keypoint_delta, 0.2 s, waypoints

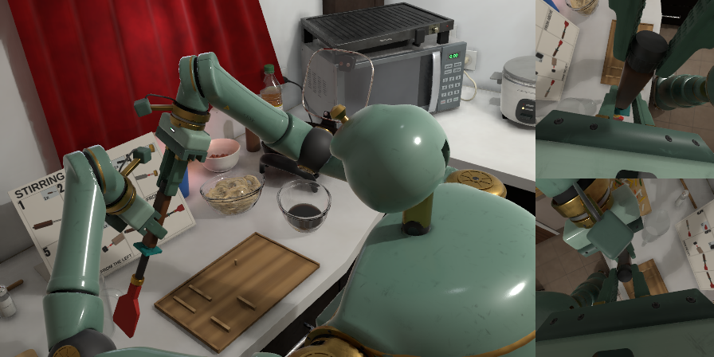R -224 488 824, -41 89 -21, -57 -7 82, 24. L -261 569 806, 24 86 46, 71 17 -69, 26. Base. Camera 1801, -4 51 86, 100 8 0

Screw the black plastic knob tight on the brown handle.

R500500500479494515521506482 L500500500482495518519504482 B500500500
